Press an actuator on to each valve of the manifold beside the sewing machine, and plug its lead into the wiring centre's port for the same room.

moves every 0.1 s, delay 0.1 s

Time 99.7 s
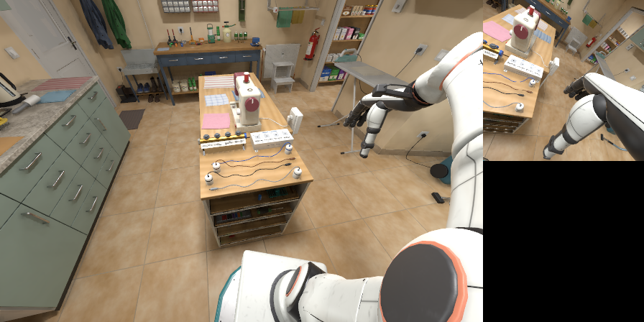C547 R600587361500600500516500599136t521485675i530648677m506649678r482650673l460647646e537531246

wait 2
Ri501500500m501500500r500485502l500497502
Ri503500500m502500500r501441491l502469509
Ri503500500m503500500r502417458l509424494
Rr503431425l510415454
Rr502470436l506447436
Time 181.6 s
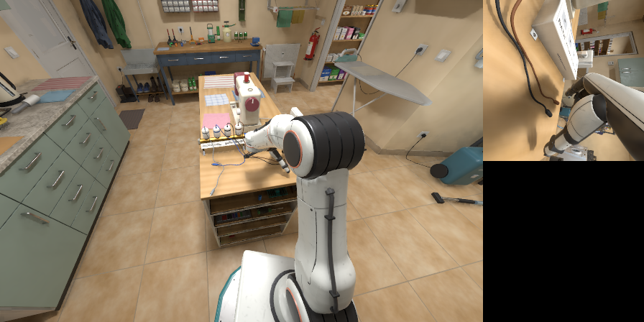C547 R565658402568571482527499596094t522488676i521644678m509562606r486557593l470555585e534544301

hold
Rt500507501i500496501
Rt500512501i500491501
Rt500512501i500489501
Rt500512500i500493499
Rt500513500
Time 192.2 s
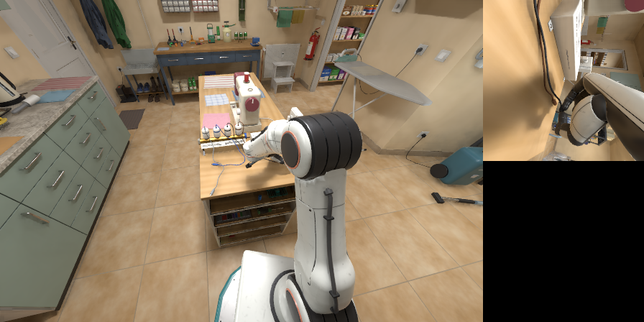C547 R568659400579560487516500599000t524551655i526579657m510563593r486560583l470558575e533545301

hold
hold
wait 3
R500495501500501502500
R499491503500503504500
R498487504500504507500i501495497m500500499r499501499
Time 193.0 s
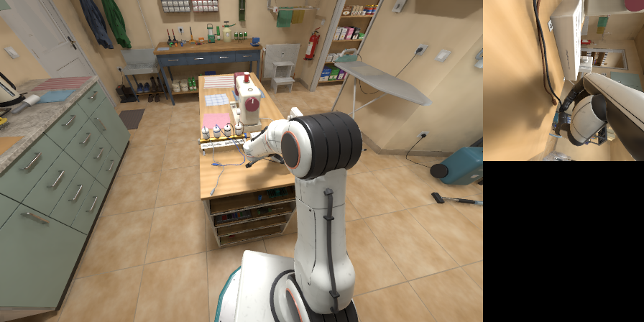C547 R567658400578561487516500599000t524551655i526579657m510564592r486560582l469559574e533544301

R498485505500505509500
R498481507501506511500
R497480508501506513500i501495498m500500499r500500499l501500499
R497479508501505514500
R497481507501504514500t501506498i501494497r500500499l500500499
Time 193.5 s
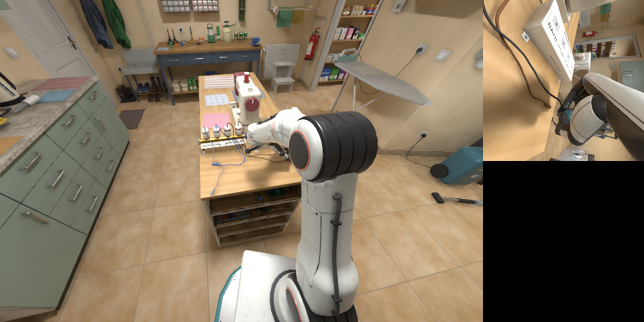C547 R565651403565573480525503597000t524551655i526579657m510564591r485561582l469559574e536542298

R495483508501503514500t501507497i501493496m500500499r500501499
R492486509500502514500r500501498
R490487510501501514500t501508497i502492496m500500499l501500499
R490488511501501514500t501509496i502491495
R489489511501500514500
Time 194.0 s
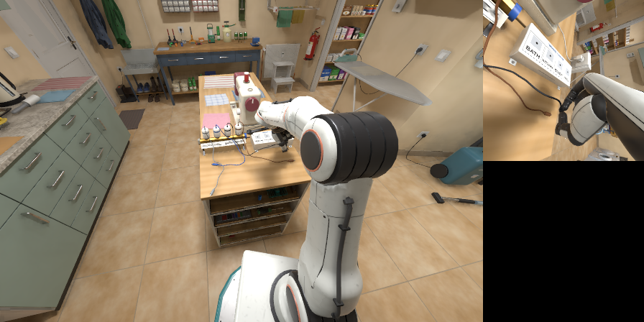C547 R560644409543587478528510595000t524551655i526578657m510564590r486561580l469559573e539540295

R487489512502499515500
R487490512502499515500m500501499
R487491512502499514500
R487493512503499514500
R487493511503499514500
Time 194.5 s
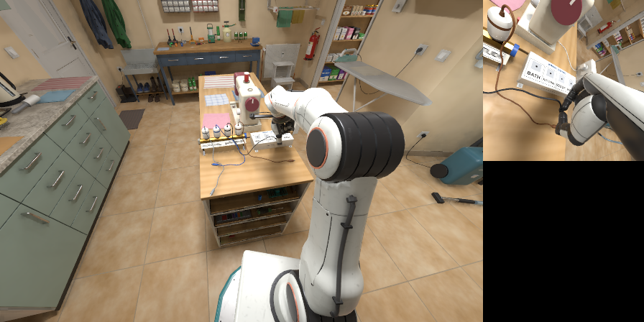C547 R552639415522595480525515596000t524552655i526578657m510564589r486561579l469559572e542541296

R487493512504498515500
R487493512504498515500
R487494513504498514500
R487495514505498514500
R488499515505499514500
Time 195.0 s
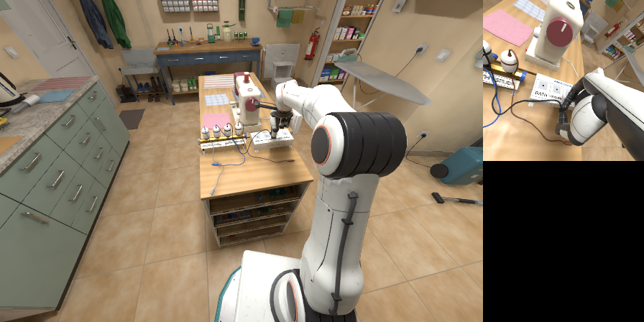C547 R542636424495599486517514598000t524552655i526578657m510564589r486561579l469559572e545542298

R489501515505499514500
R489504517505499514500
R490505519506500513500
R490507519506501513500
R489507518506501513500
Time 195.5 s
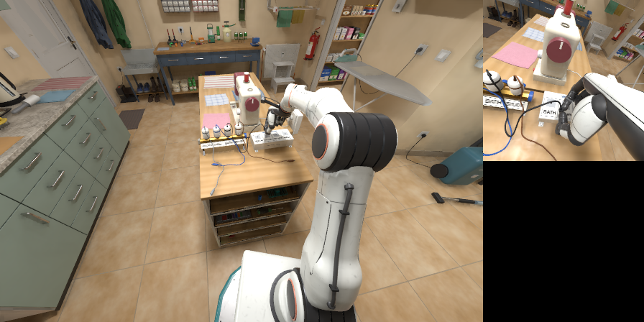C547 R534636434472596494511509599000t524552655i526578657m510564589r486561579l469559572e548546304

R489507518507502513500
R490508518507502512500
R492512515506503511500
R494516511505504511500
R498519505503505510500
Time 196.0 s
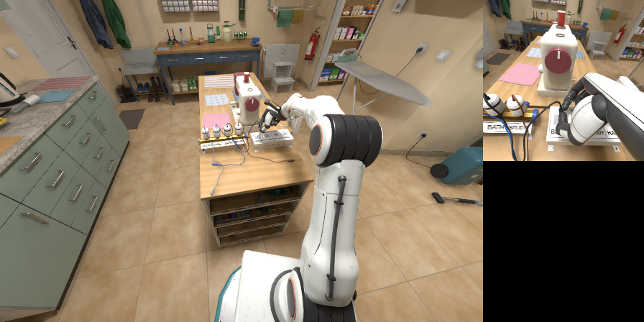C547 R527640445452588505512501599000t524552655i526578657m510564589r486561579l469559572e550551311

R501519500502505508500
R501517498501505506500
R501512498500504504500
R501506499500502502500t502508497i501492496l500501500
Rt502505498i501495498
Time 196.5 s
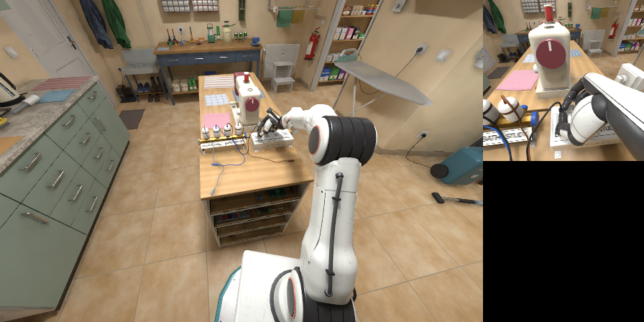C547 R526648447442581511519500598000t524552655i526578657m510564589r486561579l469559572e551553314

Rt502504498m500499501
Rt501504498r500500501l501499501
Rm500499502
Ri500496498l501499501
hold
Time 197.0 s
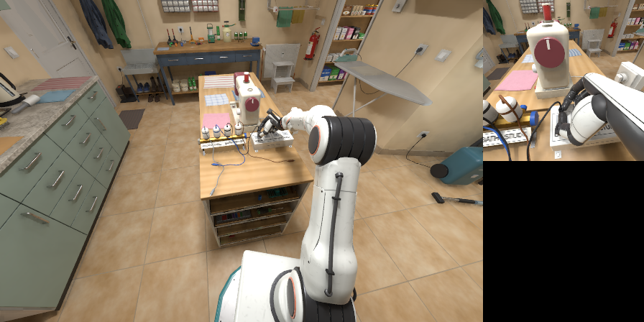C547 R527649447441580512521500598000t525551655i527578657m510564590r486561580l469559573e551554314

R499499498
hold
hold
hold
R500500499500500501500
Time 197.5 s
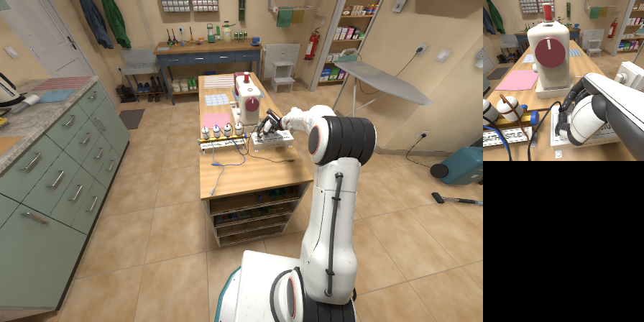C547 R526649447441580512520500598000t524551655i526578657m510563591r486561581l469559573e551554314

R500502499
R500504499501500502500
R501506499501500502500
R501506499501500502500
R500503499500500502500
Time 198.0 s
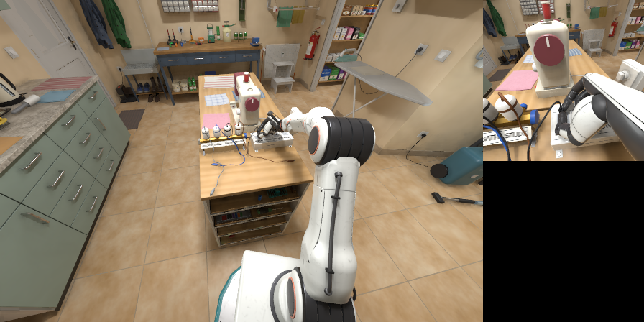C547 R526651447439579513520500598000t524551655i526578657m510563591r486561581l469559573e552554315

hold
R500499499
hold
hold
hold
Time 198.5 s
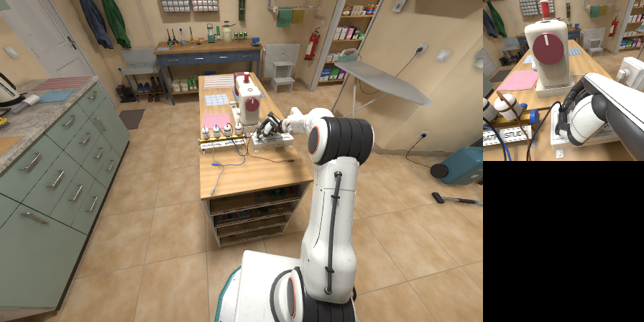C547 R526652447438578512520501598000t524551655i526578657m510563591r486561581l469559573e552555315

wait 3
Rt501506498i501495497
R501499499m500500499
R502499498
R502500498i501494497m500501499r500500499l500501499
hold
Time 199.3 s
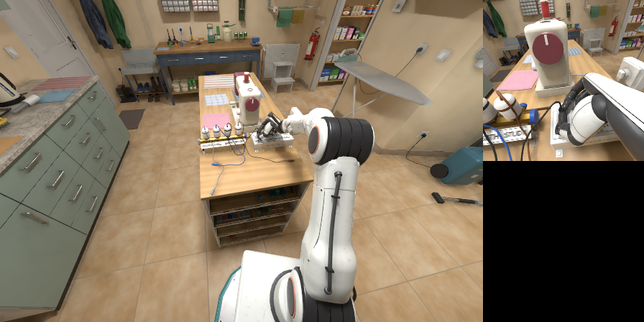C547 R526652447438578512520500598000t524552655i526578657m510563590r486561580l469559573e552555315

R500500499
R500500499
R501500499
R501500499
R500500499
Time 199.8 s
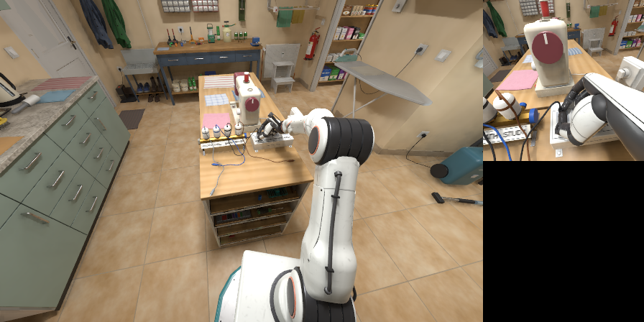C547 R526653447438578512520500598000t525552655i526578657m510564590r486561580l469560572e552555316

R500500499
R500501499
hold
R500501499t500506497m500500499
hold
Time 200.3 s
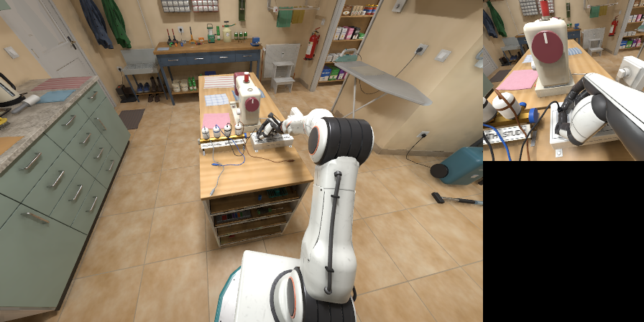C547 R526653447438578512520500598000t525552655i526578657m510564590r486561580l469560572e552555316

R500499499t500507497i501494497
Ri501493496
hold
hold
R501498499
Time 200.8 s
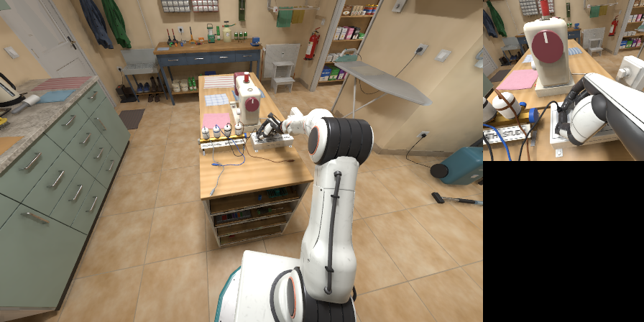C547 R526653447438578512520501598000t524552655i526578657m510564589r486561580l469560572e552556316

hold
Rt500505497i501495497r499501499
hold
R500499499
R500500499
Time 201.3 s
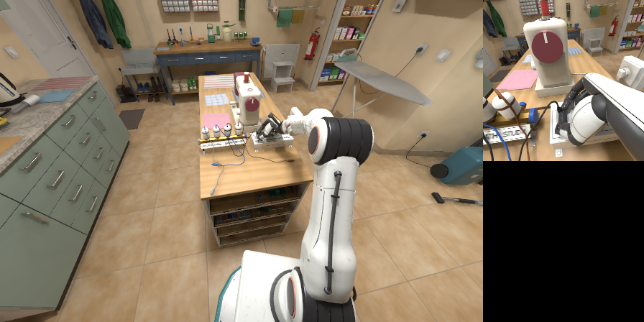C547 R526653447438578512520501598000t524552655i526578657m510564589r485561579l468560572e552555316

hold
R501501499
hold
R502501499t501506497
Rt501507497i501494497
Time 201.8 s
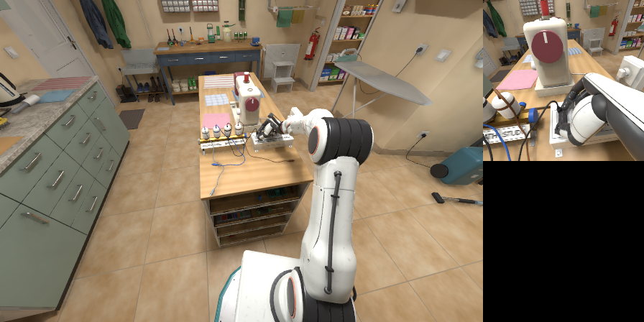C547 R526654447438578512520500598000t524552655i526578657m510564589r485561579l468560572e552556316

R501501498t501508496i502492496
Rt501509496
R500501498t501510496i502490495
R500501498t501512495i502489494
R500499499
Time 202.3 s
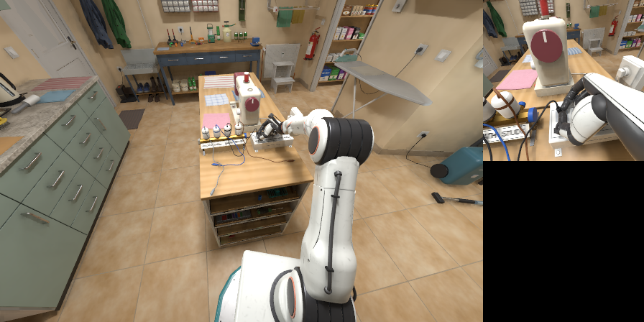C547 R527654447438578513520500598000t525552655i527578657m510564589r485561579l468560572e552556316

hold
hold
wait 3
Rt501509495i501490494
Rt500504498i500494497l501500499
R500500498l501500500
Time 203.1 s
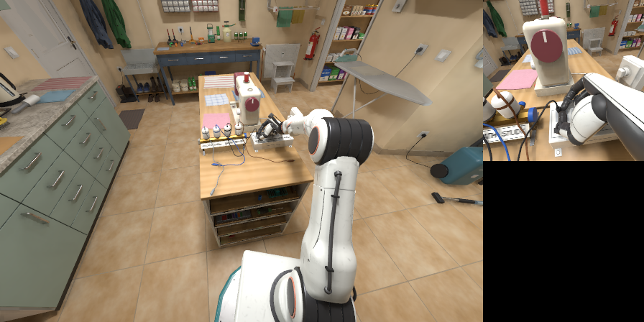C547 R527654447438578512520501598000t525553655i527578657m510564589r485561579l468560572e552556316

R501500498
Rt501505498i501494497
R501500499t501507497i501493496
R501500499i501492495
R501500498t501509496i502491495
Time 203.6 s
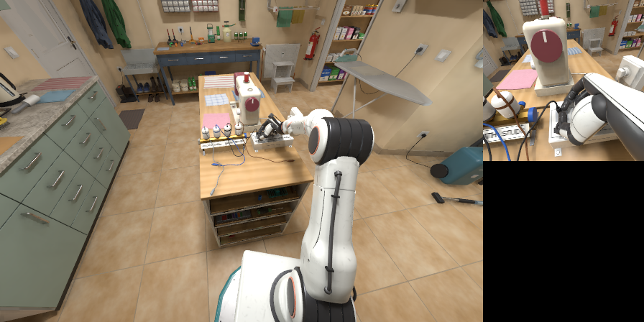C547 R527654447438578512520500598000t525552655i526578657m510564589r485561579l469560572e552556316

Rt501510495
R500499499t501511494i502489494
hold
R500499499
hold
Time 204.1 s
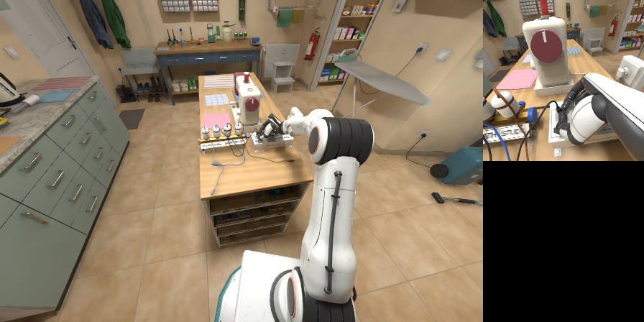C547 R527654447438578512520500598000t525552655i526577657m510564589r485561579l469560572e552556316

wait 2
Rt501509495i502491495
R501500499t500506497i501494497
Rt500505498i501495498
R501501499i501495497
Rt500507497i501493496
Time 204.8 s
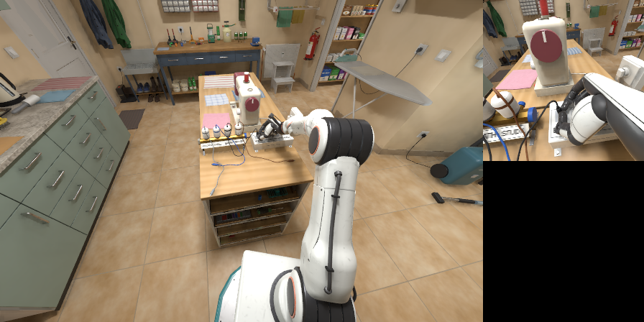C547 R527654447438578512520500598000t525552655i526578657m510564589r485561579l469560572e552556316

Rt500508496
R501500499t501509496i502492496
R502500499t501510495i502491495
R502501499t501511495i502489494
hold
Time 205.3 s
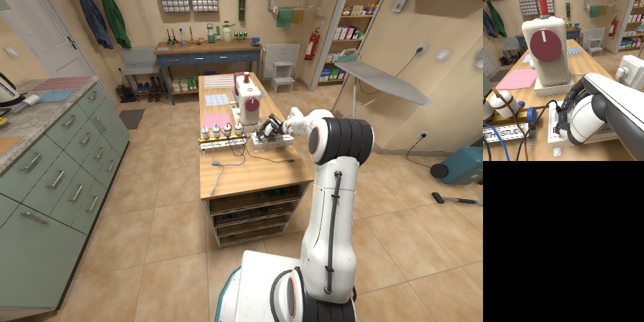C547 R527654447438578512520500598000t525553655i527577657m510564589r485561579l469560572e553556316

R501501499
hold
hold
hold
hold
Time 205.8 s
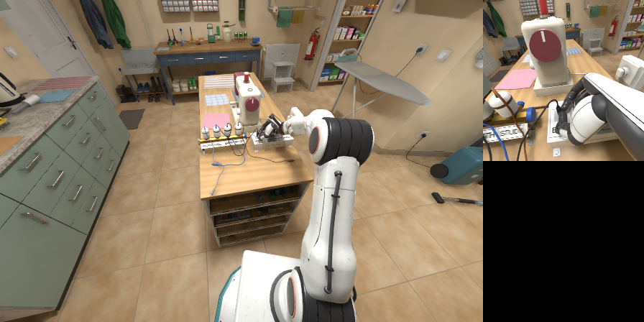C547 R528654447438578513520500598000t525553655i526577657m510564589r485561579l469560572e553556316

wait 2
Rt501516492i503484491m500500501r500500501
Rt502520489i504481488
Rt502521489i503480487
Rt503516492i500485491r500500499
Rm500500499r500500499
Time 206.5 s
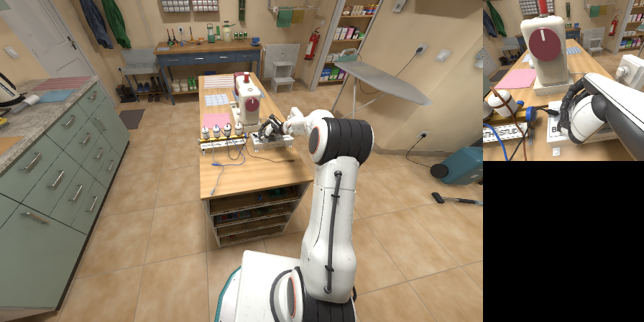C547 R528655447438578512520501598000t523558652i528572654m510564590r485561580l469560572e553556316

hold
Rt505517492i503484490
hold
hold
Ri503483490
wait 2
R501495499t504518491i503483489
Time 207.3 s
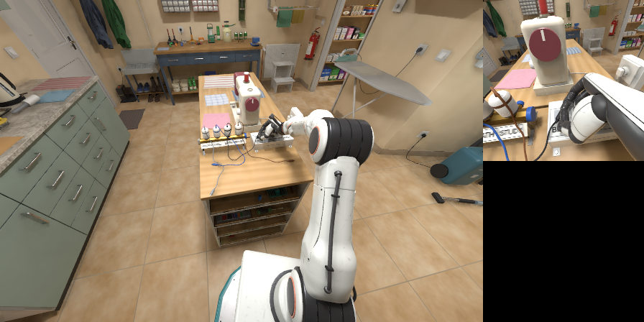C547 R528655447438578512520500598000t523559653i527572655m510564589r486561579l469560572e553556316

R501490499
R501485499
R501484498t505518491
R501483498
R501486498
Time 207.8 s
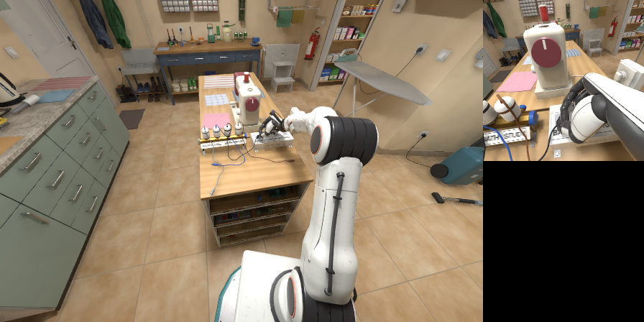C547 R528649446438578513520500598000t522559653i527572655m510564589r486561579l469560572e552554314

R500492499
hold
hold
hold
R500497498501498498500t505517491i503484489m500500501
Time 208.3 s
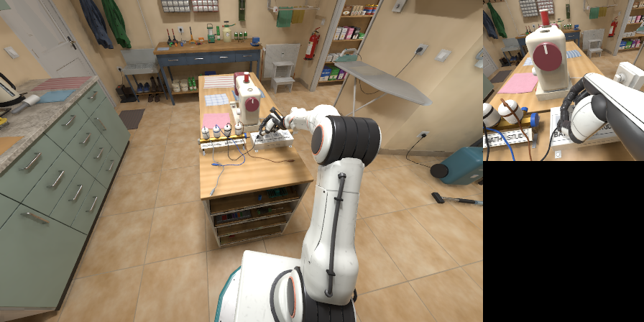C547 R528646446438578512520501598000t522559653i527572655m510564589r486561579l469560572e552553313

R500496498503496496500t503508495i501493494m499499505r500499502l501498503
R499495498505495493500t502493500i498508499m499498512r500496508l501498504
R499495497506493491500t502485502i498516501m499499513r500497509l501498508
R499494496506492490500i498515502m500500510l501498506
R500494496507491489500m500499505r500500503l500499503
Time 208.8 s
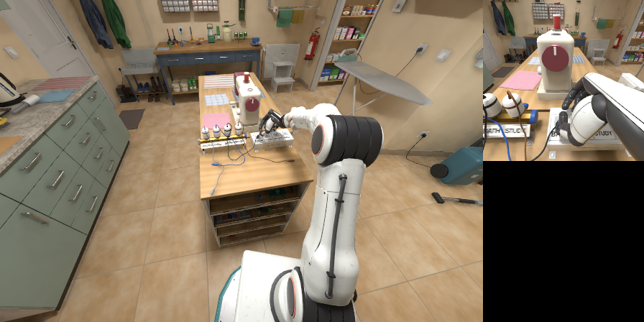C547 R528645446447584513511491599003t524549654i526584656m509562602r486558588l469557579e552552312

R499494497508491489500m500500503r500500503l500500502
R499495497507491488500r500500503l500500502
R499497497507490488500r500500503l501500502
R498497497507490488500r500500503l500500502
R499498497506491488500l500500502
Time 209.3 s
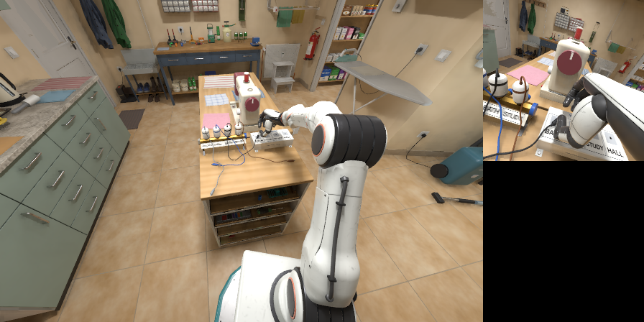C547 R528643445464592517489477597011t524544655i525590657m509562605r486558592l470556582e550550309

R499498497506491488500
R498499498507490488500l501499501
R498499498507490489500
R498499498506490488500
R499499499506491488500
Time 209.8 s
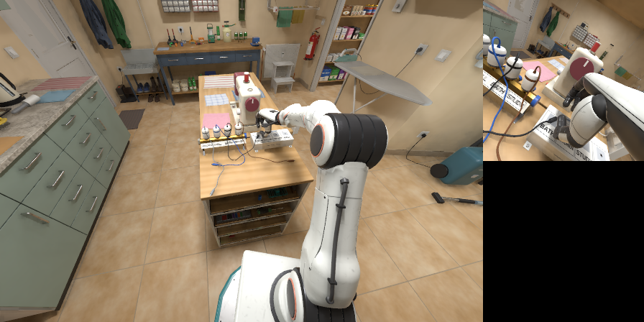C547 R528643445480595524468471590011t524544655i525590657m509562605r486558594l470555584e549548308

R498500499506491488500
R498502498506490488500
R498502499506490488500
R499502499506490488500
R499503500505491488500
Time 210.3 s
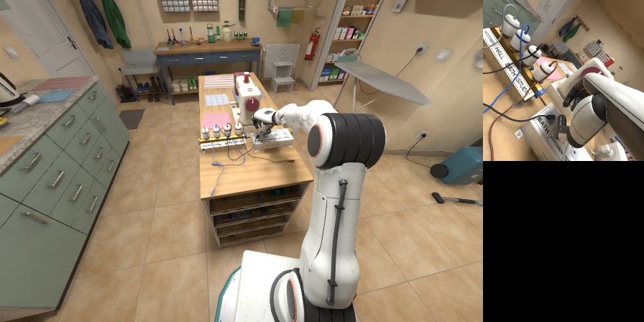C547 R527644445499594534443472578011t524544655i525590657m509562605r486558594l470555584e547548307

R498504500505491488500
R498504500505490488500
R498504500505490488500
R499504500505490488500
R499505500505490488500
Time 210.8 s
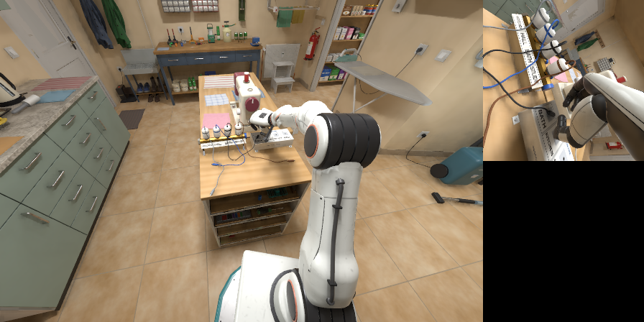C547 R527646446514589544425481563011t524544655i525590657m509562605r486558594l470555584e545548307

R500505500506490488500
R499506500505490488500
R499505499504491488500
R499504499504492490500
R500503499503494493500
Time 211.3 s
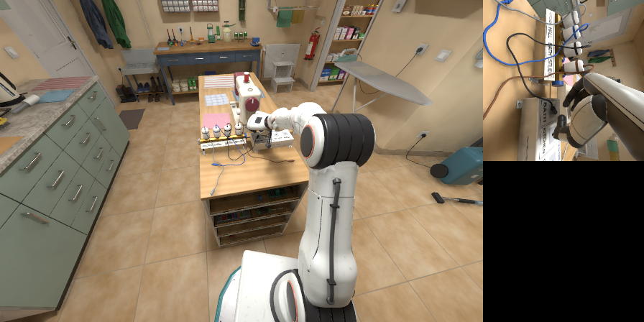C547 R527649447524580555412495547011t524544655i525590657m509562606r486558594l470555584e544548308

R501502499502495495500
R501500499501497497500
hold
hold
hold
hold
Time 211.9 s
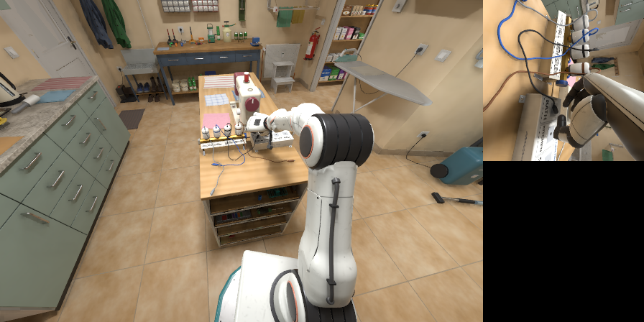C547 R527650447526577559409500541011t524544655i525590657m509562606r486558594l470555584e544549308

R501499499
R502500499
hold
R501499499
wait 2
R500500499500499500500
R500501498500498500500
R499503497500497500500
